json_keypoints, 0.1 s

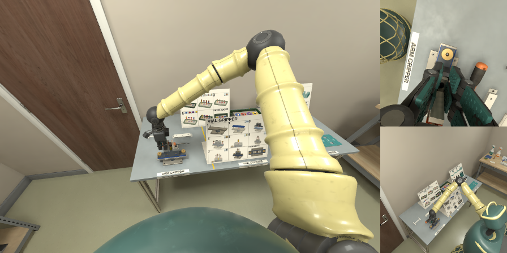R 631 21 150, 1 0 -100, 99 -11 1, 14. Camera 131 -21 751, 71 -18 -68, -24 -97 0
{"arm": {"points": [630.2, 20.7, 270.3, 614.4, 23.0, 150.2, 647.9, 19.3, 150.4]}}

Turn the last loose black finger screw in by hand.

{"arm": {"points": [632.6, 21.0, 270.1, 616.8, 23.2, 150.0, 650.2, 19.4, 150.2]}}
